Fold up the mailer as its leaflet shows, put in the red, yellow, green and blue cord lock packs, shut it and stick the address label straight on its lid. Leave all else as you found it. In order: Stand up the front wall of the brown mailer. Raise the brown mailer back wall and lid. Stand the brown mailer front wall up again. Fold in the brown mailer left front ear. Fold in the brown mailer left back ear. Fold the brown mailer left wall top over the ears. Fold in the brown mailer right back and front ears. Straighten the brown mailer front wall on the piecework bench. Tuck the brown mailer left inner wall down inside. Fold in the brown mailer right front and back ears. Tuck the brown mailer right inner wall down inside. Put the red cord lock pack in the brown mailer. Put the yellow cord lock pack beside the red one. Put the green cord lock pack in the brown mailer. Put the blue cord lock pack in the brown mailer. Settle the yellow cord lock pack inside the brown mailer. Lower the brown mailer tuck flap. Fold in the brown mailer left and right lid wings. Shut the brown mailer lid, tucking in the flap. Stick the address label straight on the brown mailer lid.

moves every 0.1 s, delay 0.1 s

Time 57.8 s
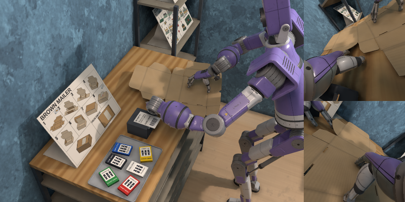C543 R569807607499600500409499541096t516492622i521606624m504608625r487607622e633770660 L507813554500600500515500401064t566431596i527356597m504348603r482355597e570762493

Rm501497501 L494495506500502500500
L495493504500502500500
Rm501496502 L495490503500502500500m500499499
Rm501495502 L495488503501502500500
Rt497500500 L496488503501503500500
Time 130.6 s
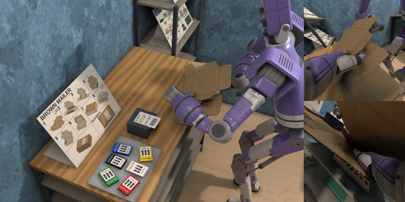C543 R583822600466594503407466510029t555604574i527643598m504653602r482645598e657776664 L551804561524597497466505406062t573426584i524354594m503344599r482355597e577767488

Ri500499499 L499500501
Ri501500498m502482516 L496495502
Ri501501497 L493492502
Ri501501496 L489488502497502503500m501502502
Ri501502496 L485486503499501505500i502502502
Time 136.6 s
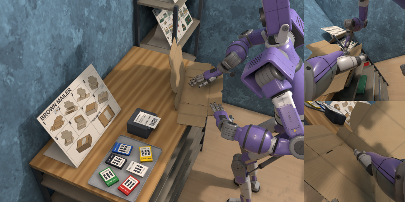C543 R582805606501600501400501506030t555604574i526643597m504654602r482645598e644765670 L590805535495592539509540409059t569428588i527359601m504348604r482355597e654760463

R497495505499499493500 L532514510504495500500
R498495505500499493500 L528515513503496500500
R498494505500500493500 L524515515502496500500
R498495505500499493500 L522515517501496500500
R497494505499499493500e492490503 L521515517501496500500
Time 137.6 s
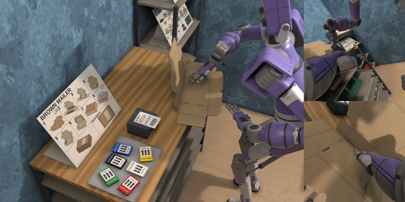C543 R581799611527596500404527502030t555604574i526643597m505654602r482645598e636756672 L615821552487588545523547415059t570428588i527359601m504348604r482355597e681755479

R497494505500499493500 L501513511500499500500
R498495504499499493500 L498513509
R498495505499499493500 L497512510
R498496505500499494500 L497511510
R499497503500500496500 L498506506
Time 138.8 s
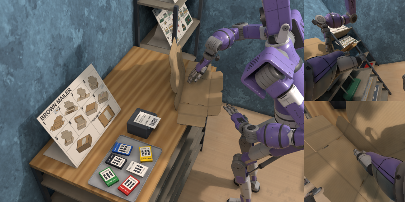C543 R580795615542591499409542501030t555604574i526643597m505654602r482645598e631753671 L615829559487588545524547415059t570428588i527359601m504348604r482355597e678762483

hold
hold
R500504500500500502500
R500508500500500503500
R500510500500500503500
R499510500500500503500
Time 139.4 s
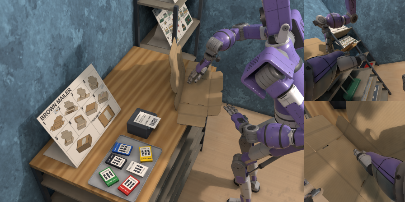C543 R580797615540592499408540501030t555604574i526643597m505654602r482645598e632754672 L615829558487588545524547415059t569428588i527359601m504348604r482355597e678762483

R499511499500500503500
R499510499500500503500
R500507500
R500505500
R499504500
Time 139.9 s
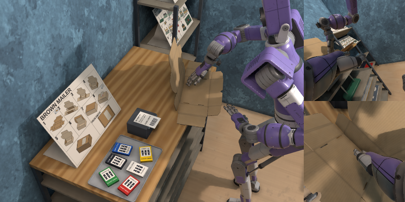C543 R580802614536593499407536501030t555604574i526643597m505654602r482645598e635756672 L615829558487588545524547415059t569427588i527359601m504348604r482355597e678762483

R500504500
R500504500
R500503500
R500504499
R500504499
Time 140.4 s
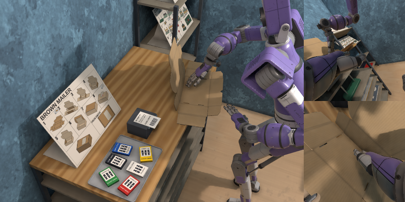C543 R579804614535594499406535501030t555604574i526643597m505654601r482645598e635757671 L615829558487588545524547415059t570428588i527359601m504348604r482355597e678762483

R500504500m500499501
hold
hold
R501504500m500499502
R501505500
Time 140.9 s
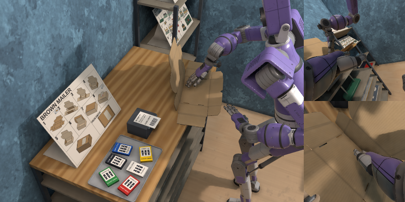C543 R579804614534594500406534501030t555604574i526643597m504654601r482645598e636757671 L615829558487588545524547415059t569428588i527359601m504348604r482355597e678762483

R500506500m500498502
R500507500m500499500
R500508500
R501508500m501498503
R501508500m501496506
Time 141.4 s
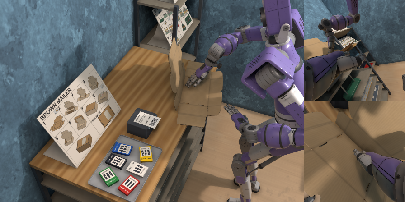C543 R579806614532595500405532501031t555604574i526643597m504656599r482645598e636758671 L615829558487588545524547415059t569428588i527359601m504348604r482355597e678762483

R501508501
R501508501500500495500m501495506
hold
Rm501495506
Rm501493508
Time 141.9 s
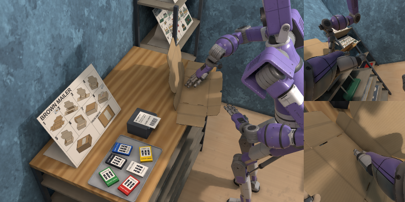C543 R579806614530595500405530501031t555604574i526643597m504657598r482645598e637758671 L615829558487588545524547415059t569428588i527359601m504348604r482355597e678762483

Rm501492509
R501508500m501491510
R503510500499500494500
R504511500499500495500
R505512501m501491510
R505512500
R505513500500500493500
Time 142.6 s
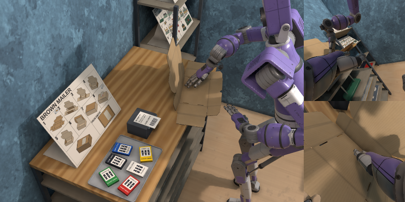C543 R579807614528596500404528501031t555604574i526643597m504657598r482645598e639759672 L615829558487588545524547415059t569427588i527359601m504348604r482355597e678762483

R505513500500500493500
R505514501499499493500m502489513
R505513501i500499501m502488514
Rm502487515
Ri500499502m502485517
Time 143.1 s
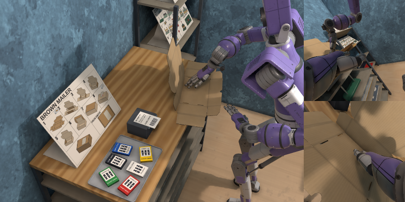C543 R580809614524597500403524501032t555604574i526643596m504659595r482646596e641760672 L615829558487588545524547415059t570428588i527359601m504348604r482355597e678762483

Rm502484518r500498502
Rm502483518 L499500501
Ri501500501m502482519 L496500506
R504511500500500490500m502481520 L492501511500501499500
Ri501501499m503481520 L490501512
Ri500499501m502479521 L489500511
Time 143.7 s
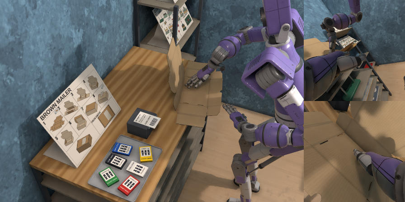C543 R580808614524597500403524501032t555604574i527643597m504658596r482645597e641760672 L614829561487588545524547415059t569428588i527359601m504348604r482355597e677764484

Ri500498502m502478521 L490500512
Ri499500500m502477522r500499501 L491501512
Ri499500500m503476522r500500501 L491501512500501500500e488511499
Ri500501499m503476522r500501500 L492499511e484509493
Rm503475523 L495494506
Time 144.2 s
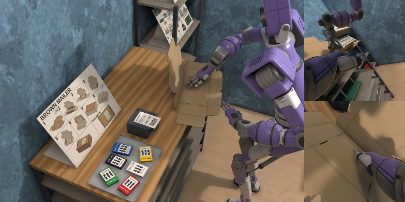C543 R580808614523597501403523501031t555604574i526643598m504657598r482645598e640760672 L608830568488588545523547415059t569428588i527359601m504348604r482355597e672771485

Rm503474523r500501498 L498489503
Rm503474523r500502498 L499487502
Rm502473524 L497486502
Rm502472524 L496486502
Rm502471524 L496488503
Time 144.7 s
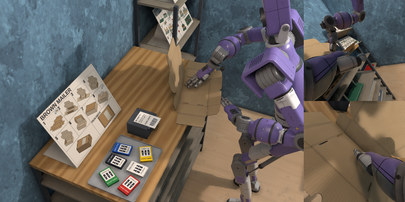C543 R579808614523597501403523501031t555604574i527644597m504656599r482646596e640760672 L607823569488588545523547415059t569428588i527359601m504348604r482355598e670771484

Rr500499501 L495489503500501500500
Rm502471524 L494489503
Rr500499501 L494489504
L493490504
L492492503
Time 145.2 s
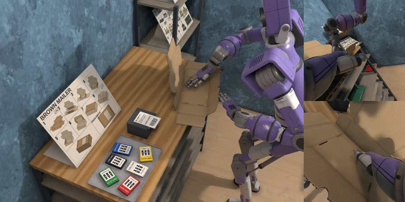C543 R579808614523597501403523501031t555604574i527644597m504655600r482645597e640760672 L604818571489589545522547414059t569427588i527359601m504348604r483357599e669772484

L492493503
L491493504
Rm502471524 L491493504
L490494503500501500500
L489495502
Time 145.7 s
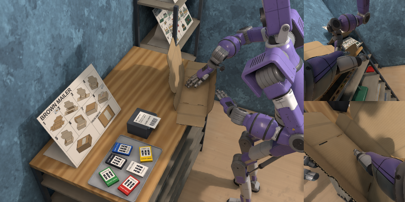C543 R579808614523597501403523501031t555604574i527644597m504655600r482645597e640760672 L600814572489588545522547414059t569428588i527359601m504348604r484358600e667775486

Rm502470524 L488496503499500499500
L489497503
Rm503470524 L488498503
L488499502
L488499502499500499500e491508506
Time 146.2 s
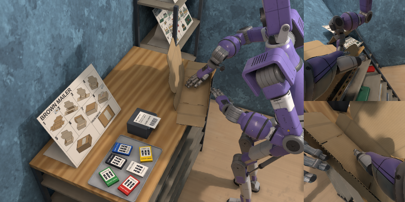C543 R579808614523597501403523501031t555604574i527644597m504655600r482645597e640760672 L594812574490589544521546413059t569428588i527359601m504348604r486358601e661779487

L489500502
L492501502
hold
hold
hold
R507511500498500487500 L497501500
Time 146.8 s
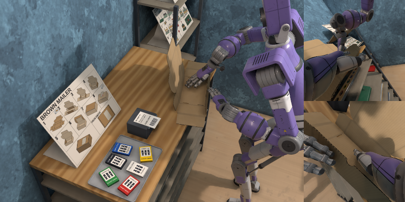C543 R579808614523597501403523501031t555604574i527644597m505655600r482645597e640760672 L591812574490589544520545413059t569427588i527359601m504348604r486357600e657782489

R506509500498500485500 L496501500
R505509500498499484500 L494501501499499499500
R505508500498499484500m501470524 L492502501
R505508500498500484500e486496496 L492503501
R505509500499500484500m502470523 L492503500499500499500
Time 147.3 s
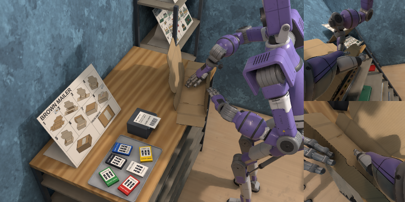C543 R579806614529596499404529501030t555604574i527644597m505654601r482645597e638759672 L589812574490590543520544413059t570428588i527359601m504348604r487357599e655783489

R506510500499499486500 L492503501
L491504501
R508513500 L491505501499499499500
L491505501
L492505501
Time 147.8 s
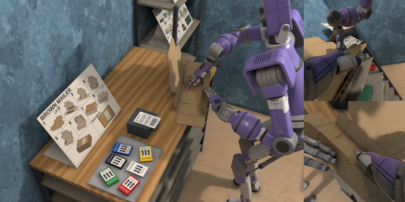C543 R578805614532595499405532500030t555604574i527644597m504653602r482645597e636757672 L586813575491590542520543412059t569428588i527359601m504348604r487356598e651785490

L494506501499499499500
L495506501
Rm502472521 L495506501
L495506501
L495506500
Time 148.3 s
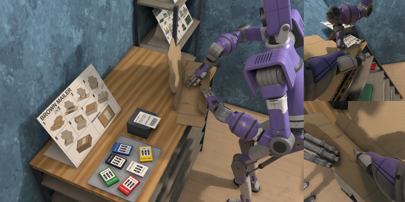C543 R578805614532595499405532500030t555604574i527644597m504653602r482645597e636757672 L583815575491590542520543412059t569427588i527359601m504348604r487355597e649786491

Rm502473521
hold
hold
L497505501
L495507501
Rm502474521 L494507501
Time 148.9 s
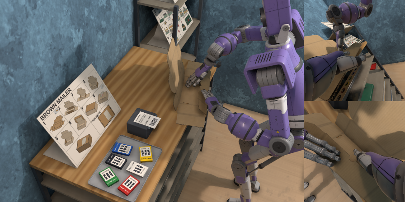C543 R578805614532595499405532500030t555604574i527644597m504653602r482645597e636757672 L582816575490590543519544412059t569428588i527359601m504348604r488353595e648786490

L494507501
L495507502
L496507502e499504507
L496507501
Rm502473522
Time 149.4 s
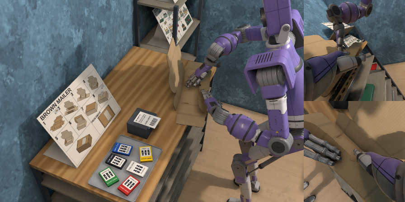C543 R579805614533595499405533500030t555604574i527644597m504654601r482645597e636757672 L581818575489589544518545413059t569427588i527359601m505347603r490352593e647787491

Lm499501501
hold
L497505501
L499501500m498500500r492504506
L502497500
L505494499
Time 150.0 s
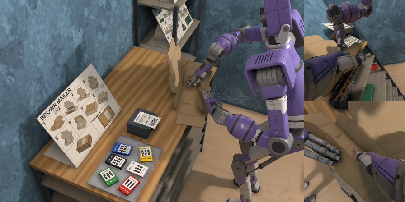C543 R579805614533595499405533500030t555604574i527644597m504654601r482645597e636757672 L581817575489589544518545413059t570428588i527359601m505348604r490352593e648787491

L509493498m500500499r493502502
L511493498499499498500
L512494498
L513495497500499499500
Rm502473522 L514497498501499499500e518492499
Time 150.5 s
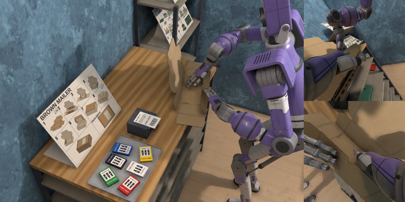C543 R578805614532595499405532500030t555604574i527644597m504654602r482645597e636757672 L586813575490590543520544412058t569428588i527359601m504351607r485354596e652784489

L515499498501499499500
L515500498501499500500r498501501
L515502498501499500500
Rm501473521 L515503497501499500500
L514505497
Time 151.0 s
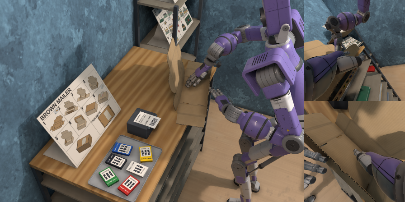C543 R578805614532595499405532500030t555604574i527644597m505653602r482645597e636757672 L595812573489589544521546413057t569427588i527359601m504351607r483355597e661779488

L512506498501500499500
L511507498501500499500
L509506498e510492499
L506504498
hold
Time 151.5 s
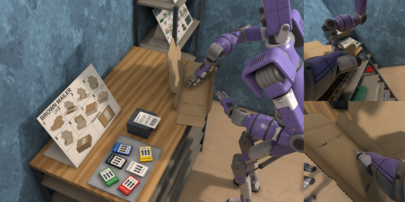C543 R578805614532595499405532500030t555604574i527644597m504653602r482645597e636757672 L602815572489588546522547414057t570428588i527359601m504351607r482355597e667774485

L500501500500500500500
hold
Rm502474520
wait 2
L499501501
hold
Rm502475520 L499500501
hold
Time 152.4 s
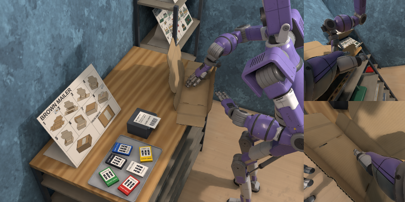C543 R578805614532595499405532500030t555604574i527644597m504653602r482645597e636757672 L602815572489588546522547414057t569427588i527359601m504351607r482355597e668773485

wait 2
Lt500502502i500500501
Lt502516513i498508508m500502501r500502503
Lt488545531i496520516m500517511r502511511
Lt461565534i495529520m500531515r504518515
Lt444562519i497521513m500532512r504526517
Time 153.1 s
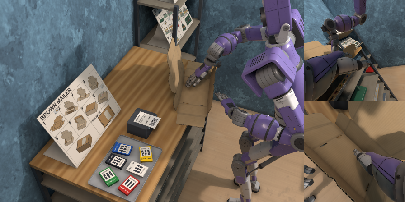C543 R578805614532595499405532500030t555604574i527644597m504653602r482645597e636757672 L602815572489588546522547414075t565459613i523374613m504363617r483362605e668773486

Lt459538504i498515507m499519505r503525513
Rm502476520 Lt484520497m500512502r502518508
Lt495508497
Lt497504499
Lm500501500
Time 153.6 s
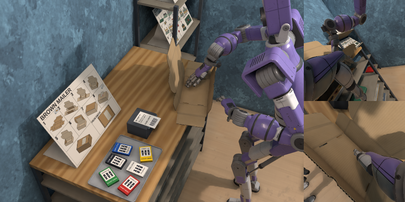C543 R578805614532595499405532500030t555604574i527644597m504654602r482645597e636757672 L602815572489588546522547414096t517511623i521394624m504393626r487392621e668773486

Lr500501500
hold
hold
Rm502475521
hold
hold
Rm502474521
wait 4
L495498492497504500500
L492495483494509500500
L491493481493511500500
L491493481493511499500
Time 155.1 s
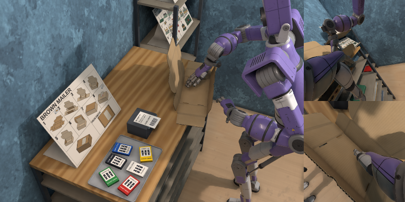C543 R578805614532595499405532500030t555604574i527644597m505653602r482645597e636757672 L601814568492590542516543411096t515512623i521394624m504394626r487393621e663774481

L490493481493511499500
L491494482493511500500e471499483
L490495483493510500500
L490495484493510500500
L490496485493509502500
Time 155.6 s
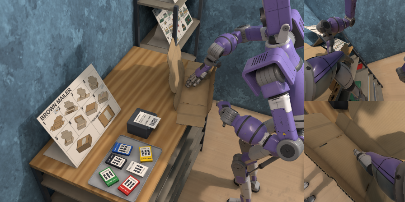C543 R578805614532595499405532500030t555604574i527644597m504653602r482645597e636757672 L596811557500595531497531405096t515512623i521394624m504394626r487393621e647773471

L490496487494508503500
L490496490494508503500
L489496491493508504500
L489497491493508504500
L488497491494508504500
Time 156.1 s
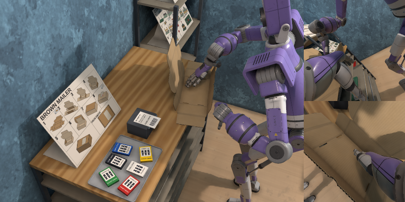C543 R578805614532595499405532500030t555604574i527644597m504653602r482645597e636757672 L591809550499598520482519404096t515512623i521394624m504394626r487393621e633770465

L488497492494508504500
L489496493494507504500
L489496492493507505500e481496498
L489497493494507504500
Rm502475520 L486496497496505502500
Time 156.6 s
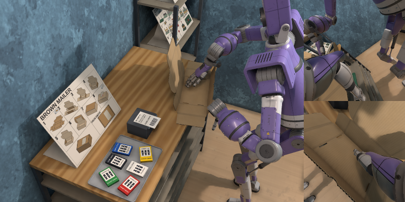C543 R578805614532595499405532500030t555604574i527644597m504653602r482645597e636757672 L585806544492599507465504406096t515512623i521394624m504394626r488393621e622767463

L484496501
L485496503500498499500
L487496503499495498500
L487496505499494497500
L487496506499494496500
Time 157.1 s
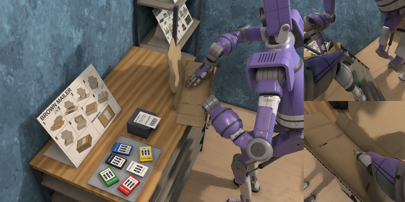C543 R578805614532595499405532500030t555604574i527644597m504653602r482645597e636757672 L578804544491600504463500407096t515512623i521394624m504394626r488393621e613767464

L488497507499494496500
L488498508499494497500
L489498510499494497500
L491499511499494497500
L492499512500494498500r498499500
